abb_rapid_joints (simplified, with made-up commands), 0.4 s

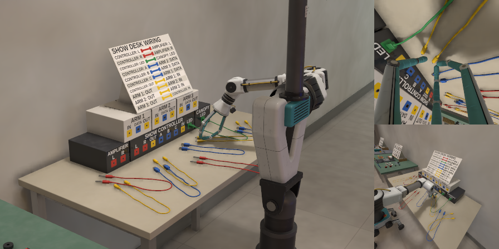R joints 63 76 -73 93 94 -50 -124, 629 -484 33, 43 29 -85, -69 72 -10, 20, tips 0 -35 200, 6 3 199, -6 3 200. Torso joints 351. Base. Camera -625 1408 940, 54 -76 -35, -81 -58 1
MoveAbsJ [63.0,76.3,-72.7,93.2,94.1,-49.6,-124.3], v10, fine, tool0;
g_MoveTo 19.8;
Set_thumb [0.0,-35.5,199.6];
Set_index [5.8,3.1,199.5];
Set_middle [-6.1,3.2,199.6];
Set_torso [350.5];
Set_base [0.0,0.0,0.0];

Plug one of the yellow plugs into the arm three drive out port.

MoveAbsJ [61.0,75.3,-73.7,92.3,92.6,-46.6,-122.9], v60, fine, tool0;
g_MoveTo 19.3;
Set_index [5.5,3.2,199.4];
Set_middle [-5.8,3.0,198.9];
Set_base [-0.1,0.0,0.0];
